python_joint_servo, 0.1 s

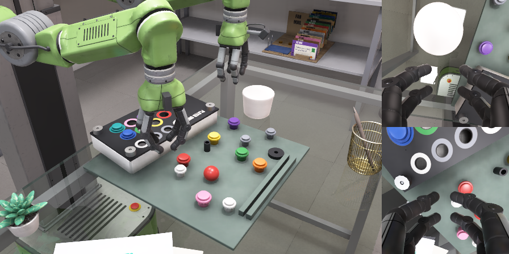R joints -14 -13 79 41 49 -135 12, 504 -99 93, 1 -2 -100, 62 78 -1, 15, tips 19 -16 147, 18 15 146, -18 15 147, -18 -15 147. L joints 4 -20 91 37 128 138 -137, 495 229 118, 0 0 -100, 16 -99 0, 40, tips 19 28 147, 18 -28 147, -18 -28 147, -18 28 147. Torso joints 655. Base. Camera 912 -600 551, -47 69 -55, 84 55 -2
right.servo_j([-0.242, -0.234, 1.387, 0.708, 0.849, -2.352, 0.209])
right.gripper.move(0.015)
right.move_thumb(0.019, -0.016, 0.147)
right.move_index(0.018, 0.015, 0.146)
right.move_middle(-0.018, 0.015, 0.147)
right.move_ring(-0.018, -0.015, 0.147)
left.servo_j([0.073, -0.354, 1.588, 0.647, 2.228, 2.400, -2.396])
left.gripper.move(0.040)
left.move_thumb(0.019, 0.028, 0.147)
left.move_index(0.018, -0.028, 0.147)
left.move_middle(-0.018, -0.028, 0.147)
left.move_ring(-0.018, 0.028, 0.147)
torso.move(0.655)
base.move(0.000, 0.000, 0.000)

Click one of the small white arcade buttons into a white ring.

right.servo_j([-0.218, -0.080, 1.282, 0.638, 0.811, -2.297, 0.166])
right.gripper.move(0.023)
right.move_thumb(0.019, -0.019, 0.147)
right.move_index(0.018, 0.020, 0.146)
right.move_middle(-0.018, 0.020, 0.147)
right.move_ring(-0.018, -0.020, 0.147)
left.servo_j([0.074, -0.356, 1.590, 0.647, 2.228, 2.402, -2.398])
left.move_middle(-0.018, -0.027, 0.147)
